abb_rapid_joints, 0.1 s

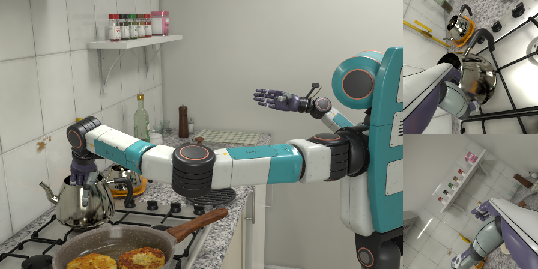R joints 50 32 -22 98 -81 36 -125, 612 -72 323, -5 98 17, 100 4 7, 93, tips 15 -10 122, 21 103 119, 4 105 123, -13 105 119, -28 101 98. L joints 92 81 -76 56 95 -77 -55, 454 692 121, -13 27 -96, -89 39 23, 15, tips 15 -32 122, 21 -64 123, 4 -61 123, -12 -56 120, -28 -62 107. Torso joints 381. Camera -704 993 616, 83 -49 -26, -51 -86 -1
T_ROB_R: MoveAbsJ [50.4,32.5,-22.2,97.6,-80.9,35.5,-124.9], vmax, fine, tool0;
T_ROB_R: g_MoveTo 93.1;
T_ROB_R: Set_thumb [14.8,-9.7,122.0];
T_ROB_R: Set_index [21.3,103.4,119.1];
T_ROB_R: Set_middle [3.9,105.1,122.9];
T_ROB_R: Set_ring [-12.6,105.4,119.5];
T_ROB_R: Set_little [-28.4,101.5,98.4];
T_ROB_L: MoveAbsJ [92.0,81.2,-75.6,55.9,95.2,-77.4,-54.7], vmax, fine, tool0;
T_ROB_L: g_MoveTo 15.2;
T_ROB_L: Set_thumb [15.5,-32.1,122.1];
T_ROB_L: Set_index [20.9,-63.8,122.9];
T_ROB_L: Set_middle [4.4,-60.8,123.1];
T_ROB_L: Set_ring [-12.4,-56.5,119.5];
T_ROB_L: Set_little [-27.7,-62.4,107.5];
Set_torso [381.1];

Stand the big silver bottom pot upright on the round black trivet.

T_ROB_R: MoveAbsJ [50.4,32.5,-22.2,97.7,-81.0,35.5,-124.8], vmax, fine, tool0;
T_ROB_L: MoveAbsJ [91.9,81.5,-75.7,56.3,95.4,-77.2,-54.9], vmax, fine, tool0;
T_ROB_L: g_MoveTo 8.6;
T_ROB_L: Set_thumb [15.4,-37.1,122.1];
T_ROB_L: Set_index [20.9,-63.3,123.1];
T_ROB_L: Set_middle [4.4,-55.8,123.1];
T_ROB_L: Set_ring [-12.4,-51.4,119.5];
T_ROB_L: Set_little [-27.7,-64.4,107.5];
